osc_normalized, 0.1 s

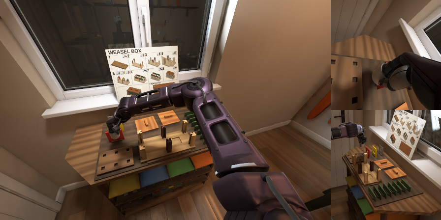R 580 -3 154, 1 0 -100, 75 66 1, 0, tips 13 34 104, 20 46 105, 5 47 106, -8 34 49, -17 34 44. Base. Head -27 37. Camera 129 -41 588, 71 -36 -61, -46 -89 0

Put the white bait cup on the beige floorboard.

[-0.049, -0.126, 0.031, -0.008, 0.007, -0.115, 1.00, 0.000, 0.000, 0.000, 0.000, 0.000, 0.000, 0.000, 0.000, 0.000, 0.000, 0.000, 0.000, 0.000, 0.000, 0.000, 0.000, 0.000, 0.000, 0.000, 0.000]
